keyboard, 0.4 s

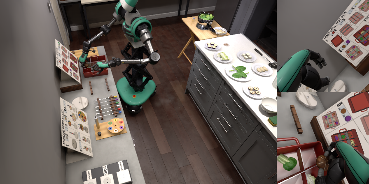R -531 1340 1583, 7 99 9, -56 11 -82, 24, tips 17 20 106, 17 73 108, 6 45 65, -10 41 58, -22 41 52. L -379 1202 1337, -60 74 -29, 78 63 -1, 31, tips 15 -24 124, 23 -70 125, 6 -70 125, -10 -40 66, -22 -38 59. Base. Camera 1435, 0 74 67, 100 0 0

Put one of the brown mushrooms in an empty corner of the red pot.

R> d9 f1 s22 i1 l1 x15
